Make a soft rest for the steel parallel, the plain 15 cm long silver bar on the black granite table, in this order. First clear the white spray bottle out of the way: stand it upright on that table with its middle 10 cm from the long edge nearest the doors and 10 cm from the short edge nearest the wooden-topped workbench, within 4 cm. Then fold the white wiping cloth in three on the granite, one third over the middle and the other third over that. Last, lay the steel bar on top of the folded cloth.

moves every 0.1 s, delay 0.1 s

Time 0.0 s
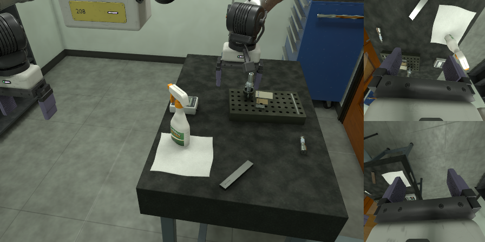C538 R411597384500600500402500518094e355558443 L539605426500600500402500518094e576550498

hold
B501500504
B504500513
B508500526
B513500540
B517499552
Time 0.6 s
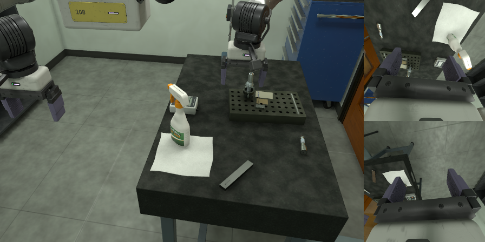C538 R421597380500600500401500511094e361558435 L546605431500600500401500511094e578550505

B520498561
B522498568
B524496574
B524494577
B524494577
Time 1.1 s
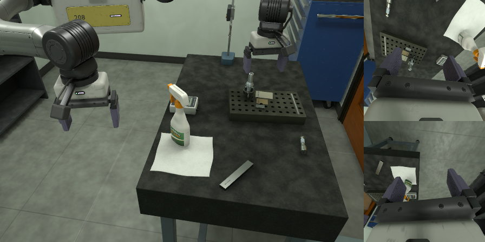C538 R458597372500600500401500486094e386558410 L565605452500600500401500486094e578550533

B523493575
B521491570
B518491563
B515492553
B511493542
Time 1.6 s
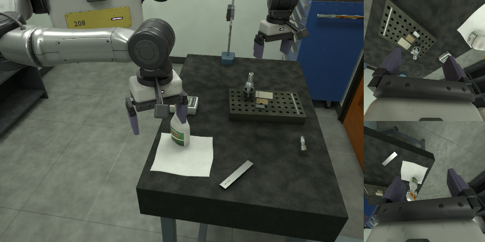C538 R489597373500600500407500463094e408558394 L575605475500600500407500464094e570550554

B508495530
B504498517
hold
hold
hold
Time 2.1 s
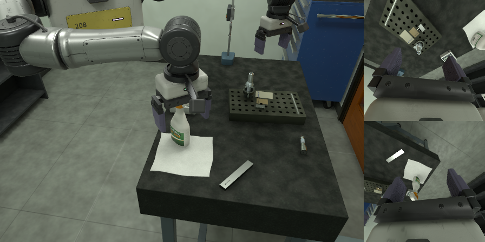C538 R499597375500600500410500456094e419558389 L577605484500600500410500456094e565550564

hold
hold
hold
hold
L499500499
L496501496499499501500
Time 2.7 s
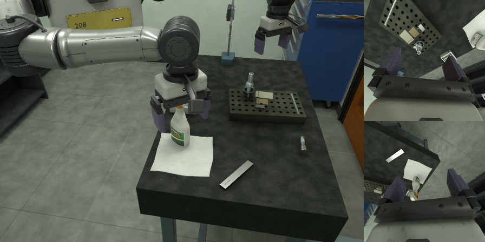C538 R499597375500600500410500456094e419558389 L577605484500600500410500457094e565550564

L491503491498499502500
L486504486497498504500
L481504481497497505500
L476504477496497506500
L470503473496498506500
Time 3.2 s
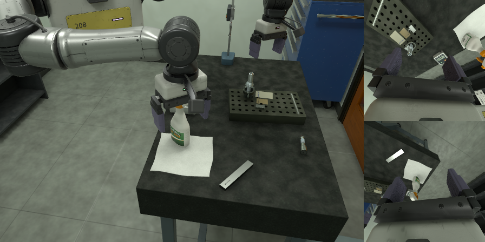C538 R499597375500600500410500456094e419558389 L568607476493600495412491453094e567555559

Re500500499 L465501470496498507500e509519477
L461498467496497508500e510517473
L456495465497498508500e510514467
L453492466498499507500e510510464
L450488468499499506500e509505460
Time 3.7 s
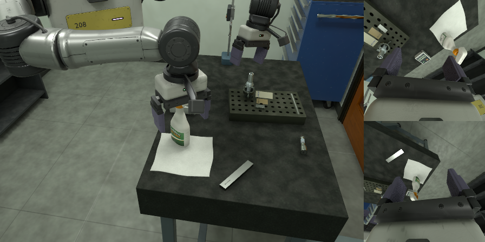C538 R499597375500600500410500456094e419558389 L547605458480597489416477451094e572564544

L450485471500499505500e507502457
L449484475e505494454
L449484480501501502500e503488454
L451483485502501500500e501484454
L455483491504500498500e499480455
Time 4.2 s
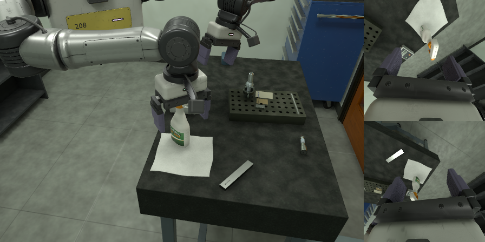C538 R499598375500600500410500456094e419559389 L522598447476597490417474450094e574562524

L459484495504499497500e495474459
L464486498503499495500e494472463
L469488502504499494500e492469467
L475489504504498493500e490467471
L480492505503498493500e490472476
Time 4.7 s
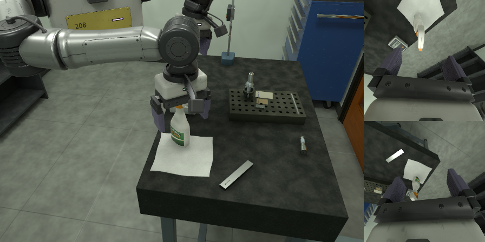C538 R499597375500600500410500456094e419558389 L502590445485599496417485447094e571548503

L484494506502498493500e489474480
L488495506502497493500e490475484
L492496505502497494500e491479488
L494497504501498495500e493484491
L496498503501499497500e495488495
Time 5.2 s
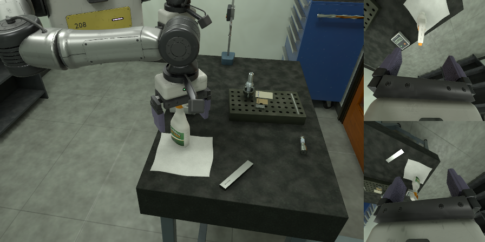C538 R499597375500600500410500456094e419558389 L495587448498600500418499442094e565533491

L498498502e496494497
L500500501500500499500
L500500500
hold
hold
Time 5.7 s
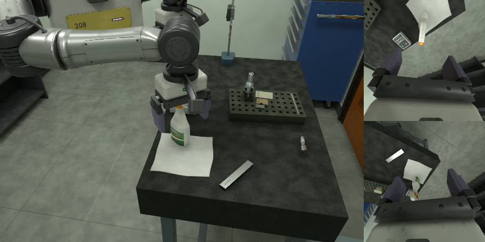C538 R499597375500600500410500456094e419558389 L495587449500600500419500442094e564531491

R500501500 L500501500
R500505500e500503500 L500505500e500505500
R500511500e500510500 L500511500e500512501
R500518500e500518500 L500518500e500519501
R500523500e500523500 L500523500e500523500
R500527500e500526500 L500528500e501526499
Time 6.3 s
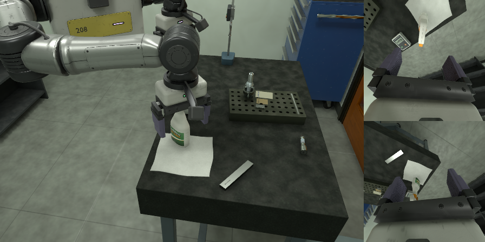C538 R499603375500600500410500456094e419565389 L495593449500600500419500442094e564538491

R500529500e499526500 L500529500e501527499
R500525500e500524500 L500525500e500524500
R500522500e500523500 L500522500e500522500
R500520500e500521500 L500521500e500521500
R500521500e500521500 L500521500e500521500
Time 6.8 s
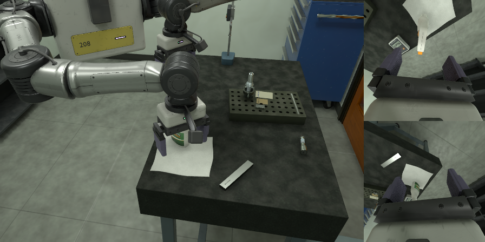C538 R499616375500600500410500456094e419576389 L495606449500600500419500442094e564549490

R500522500e500522500 L500522500e500522500
R500522500e500522500 L500521500e500522500
R500520500e500521500 L500520500e500521500
R500516500e500518500 L500516500e500518501
R500510500e500513500 L500510500e500513502
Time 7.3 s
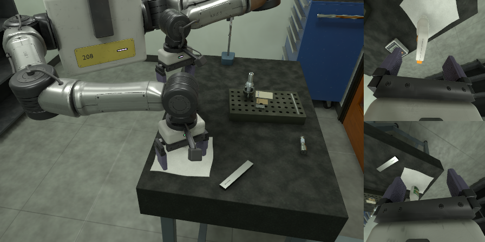C538 R499628375500600500410500456094e419589389 L495618449500600500419500442094e565562490

hold
hold
hold
hold
hold
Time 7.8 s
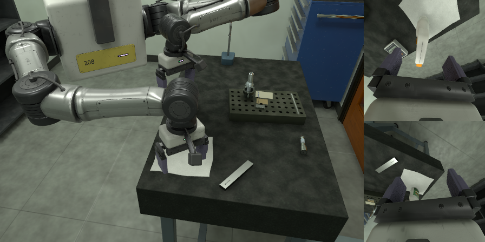C538 R499630375500600500410500456094e419591389 L495619449500600500419500442094e564564491

L503508500500500500462
L506516499500500500460
L506523500500500500460
L505525500
L503521500500500501461
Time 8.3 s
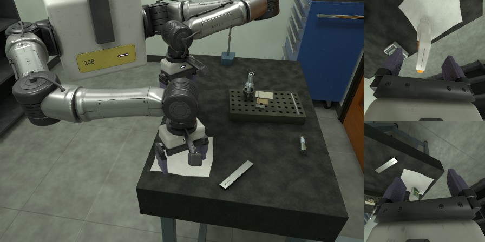C538 R499630375500600500410500456094e419591389 L497627449500600500419500442081e566569491

L501514500
L500508500
hold
hold
hold
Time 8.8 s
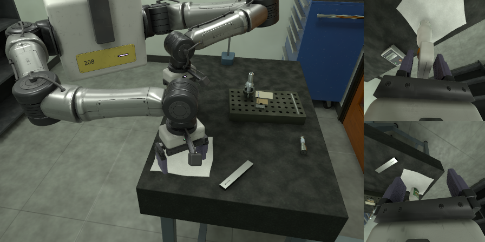C538 R499630375500600500410500456094e419591389 L497632449499600500419499442046e567572491

L500500500500500500460
L500500500500500500460
L500500500500500500460
hold
hold
L500500500500500500463
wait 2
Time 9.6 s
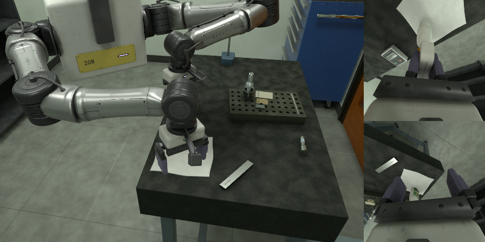C538 R499630375500600500410500456094e419591389 L498632449499600500419500442024e567572491

L500496500
L500489500
L503482498
L510479494
L513480493e501490511
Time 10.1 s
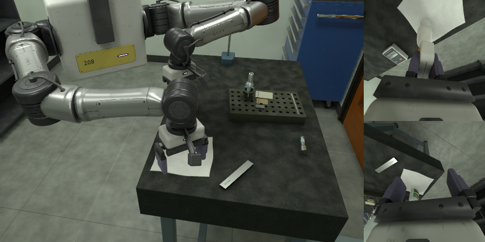C538 R499630375500600500410500456094e419591389 L498627448499600500418500442024e567569493

L511486494e500493508
L506492496e500496504
Le499497501
hold
L501499500
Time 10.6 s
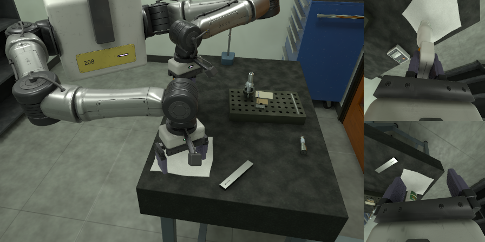C538 R499630375500600500410500456094e419591389 L502623446499600500419499442024e567567495

hold
L506499497
L517499491500501500500
L529498484500503500500
L539498478500504500500
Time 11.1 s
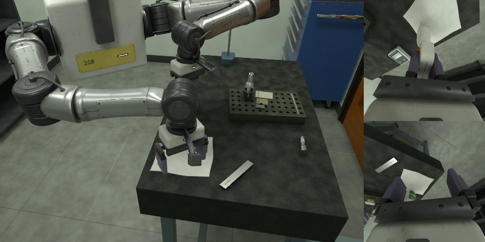C538 R499630375500600500410500456094e419591389 L507623444499600500418500443024e568569498

L544498476500505500500
L545499475500505499500
L545499475500505499500
L545498475500505500500e501502502
L545498475499504500500e500501499
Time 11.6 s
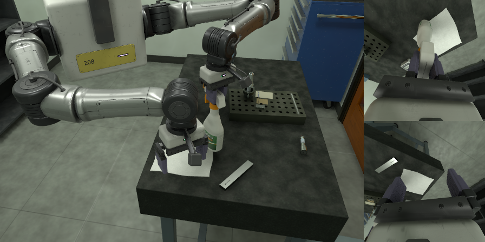C538 R499630375500600500410500456094e419591389 L528623432500600501413500450024e570572501

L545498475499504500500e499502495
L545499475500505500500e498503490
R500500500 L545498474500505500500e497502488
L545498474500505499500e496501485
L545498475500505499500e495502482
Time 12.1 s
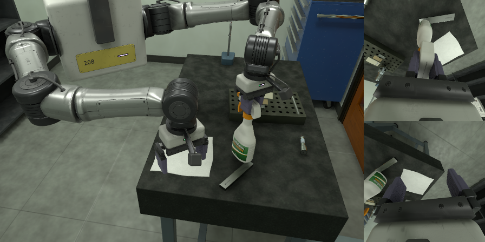C538 R499630375500600500410500456094e419591389 L554623418499600501409500458024e569574497

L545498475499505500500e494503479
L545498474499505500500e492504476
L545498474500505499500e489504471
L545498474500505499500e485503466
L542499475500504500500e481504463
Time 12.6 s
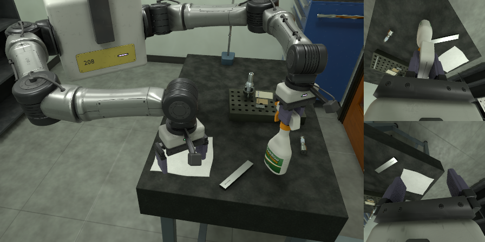C538 R499630375500600500410500456094e419591389 L578623404500600501406500467023e564576483

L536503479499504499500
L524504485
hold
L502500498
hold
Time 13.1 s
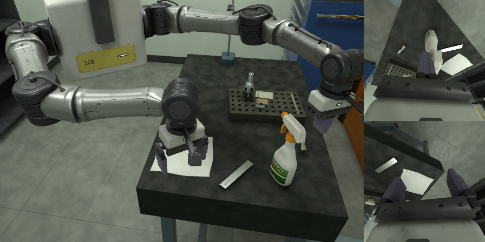C538 R499630375500600500410500456094e419591389 L591623397499600500404499471000e558579471

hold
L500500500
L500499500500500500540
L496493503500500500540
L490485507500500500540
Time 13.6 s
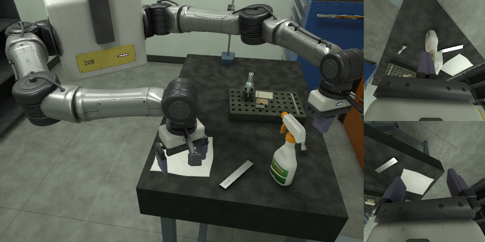C538 R499630375500600500410500456094e419591389 L592623397500600500404500471000e558578471

L480486515500500500540
L468493524500500500540
L467499525500500500540
L476501518500500501540
L487501509500500501534
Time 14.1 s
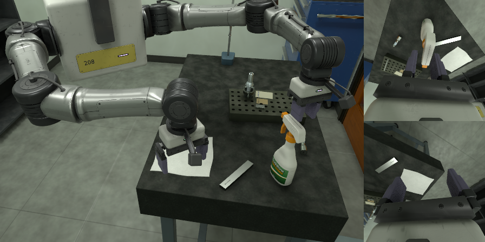C538 R499630375500600500410500456094e419591389 L578618407501600500404501471041e566575488

L495500503e501496504
hold
hold
L502507495500500500486
L504514491500500500476
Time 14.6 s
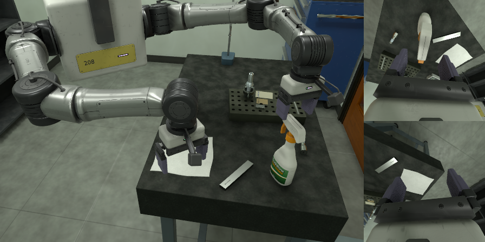C538 R499630375500600500410500456094e419591389 L576619408500600500404500471070e566574489

L504521491
L503524494
L502521497
L501514500
L500507500
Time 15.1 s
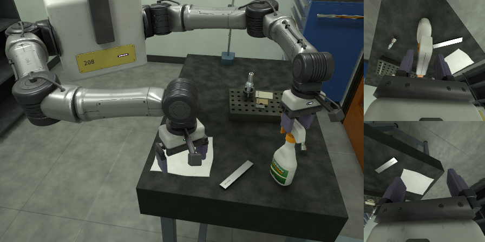C538 R499630375500600500410500456094e419591389 L578629405500600500404500471046e566579485

hold
hold
L500500500500500500460
L500500500500500500460
L500500500500500500460
hold
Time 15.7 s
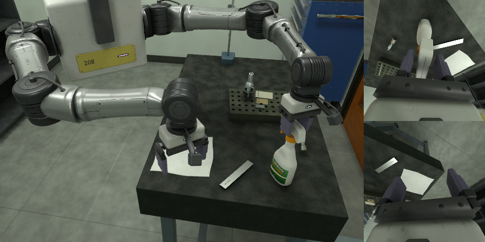C538 R499630375500600500410500456094e419591389 L578630405500600500404500471037e566579485

L500500500500500500463
hold
hold
hold
L500498500
L500492500
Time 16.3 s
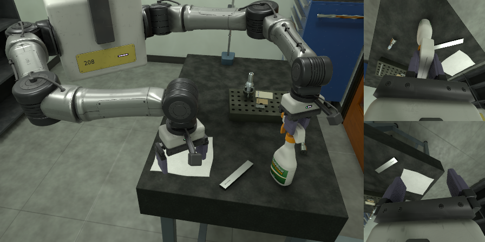C538 R499630375500600500410500456094e419591389 L578630405500600500404500471024e566579485

L501485499
L507479496
L512477493
L512482493
L508489494
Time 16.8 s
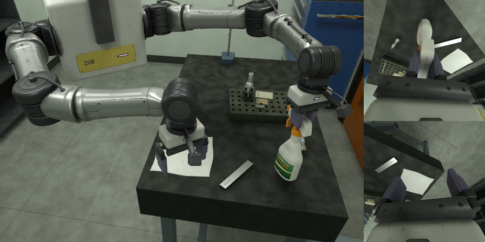C538 R499630375500600500410500456094e419591389 L581622403500600500404500471024e565577484

L505495498
L502497499
hold
hold
hold
hold
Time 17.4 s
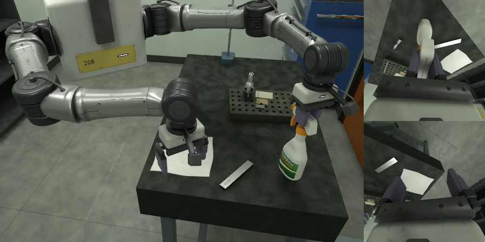C538 R499630375500600500410500456094e419591389 L583621402500600500404500471024e563576482

L508498495500506500500
L516498490500512500500
L521498486500515500500
L522499486500516500500
L520501487500516500500
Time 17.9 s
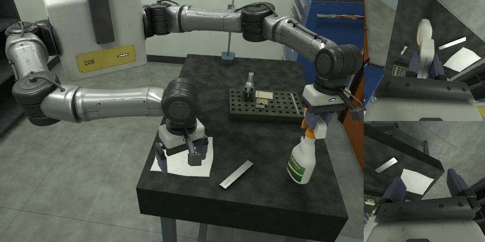C538 R499630375500600500410500456094e419591389 L589621398500600500401500488024e560578475

L517505490500515499500
L511512493500509499500
L506519497
L503518499
L501512500
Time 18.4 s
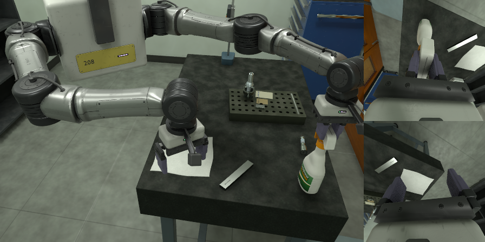C538 R499630375500600500410500456094e419591389 L596628394500600500400500505024e552583464

L501504499
L501500500
hold
hold
L500500500500500500528
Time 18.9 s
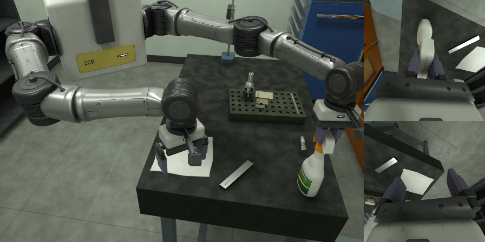C538 R499630375500600500410500456094e419591389 L596630394500600500400500505024e553585464

hold
hold
hold
hold
hold
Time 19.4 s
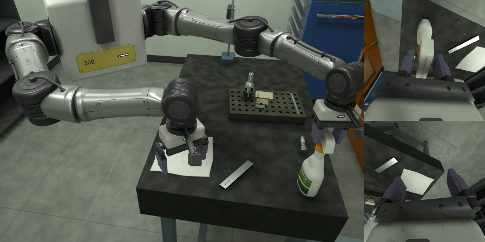C538 R499630375500600500410500456094e419591389 L596630394500600500400500505052e553585464

R500501501500499500460 L500498500
R498504505500497500460 L500487500
R495509509500494500460 L499476500500501500500
R494511511500492500500 L493474501500504500500e504482506
R494512512500492500460 L484480502500508500500e511482517
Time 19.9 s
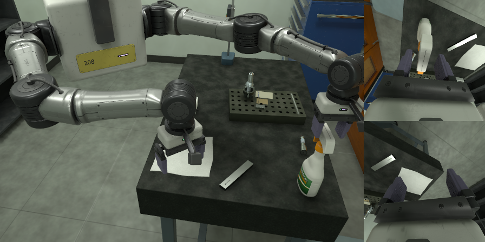C538 R497633378500600500414500450082e416593388 L594622394500600500400500508052e553580465

R494513513500491500460 L475489505500513500500
R493515514500490500460 L468497507500517500500
R493515515500490500460 L465501508500519501500
R492515515501490500468 L465502507500519501500
R493514515501490500500 L465504506500519500500
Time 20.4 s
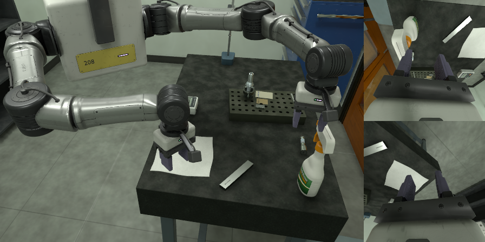C538 R494641386500600500424500435037e412597386 L578620397500600500407500537052e561576477

R493515515500490500500 L466507506500519500468e506497511
R493515514500490500500 L467510506501518501500e504499509
R492515514500489500500 L468512506501518501500
R493515515500489500500 L468516505500519501500
R493515515500490501500 L468521505500519500500
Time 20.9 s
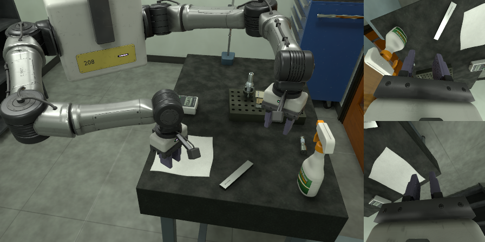C538 R490648393501600500437500423023e409601385 L562625400500600500423500563037e563576482

R493515515500490501500 L469525506500518500500
R492514514500490500500 L470527506500518501500
R492515514500490500500 L471529506500519501500
R493515515500490500500 L471530505500519500500e499509496
R493515515500489500500 L471530505500518500500
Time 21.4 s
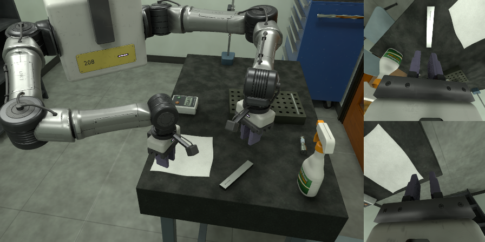C538 R486656400500600500452500412023e406605385 L546639403500600500449500586020e565582483

R493514515500489500500 L471529505500518500500
R493515515501490500500 L471529505500519500500
R493515515501490500500 L471529505500519501500
R492515514500490500500 L472530506500518501500
R493514514500490500500 L472530506500518500500
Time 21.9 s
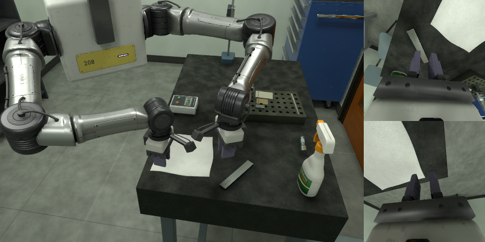C538 R483664409500600500470500404023e405610385 L531655406500600500481500598020e563589479

R494512512500492500500 L471529505500518500500
R495510510500493500500 L471528505500518500500e492510487
R496508508500494500500 L478523504500515500500
R497507507500495500500 L484517503500511500500
R498505505500497500500 L492509502
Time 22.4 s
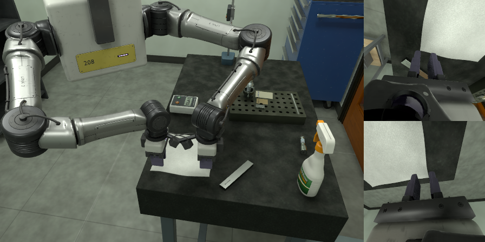C538 R480670414500600500484500401023e404613386 L517669409500600500512500599020e560595473

hold
L500500500500500500500
hold
R500501500 L500501500
R499508502500501500500 L499508500500501500500
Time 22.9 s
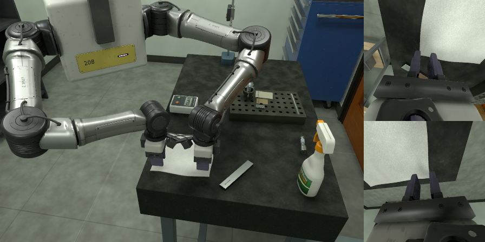C538 R479670415500600500486500401023e404614386 L515670409500600500515500599020e559597472

R499515504 L498515501500502500500
R499519504500501500500 L498519502
R499518502500501500500 L499518501500501500500
R499515501500501500500 L500515500
R500511500 L500511500
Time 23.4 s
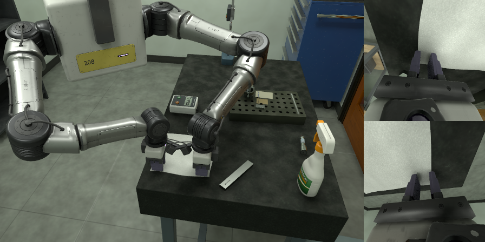C538 R479679416500600500484500401023e404618387 L515678409500600500517500599020e558601472

R500506500
R500505500
L499504501
hold
R499505501500500500496 L499504501500500500496
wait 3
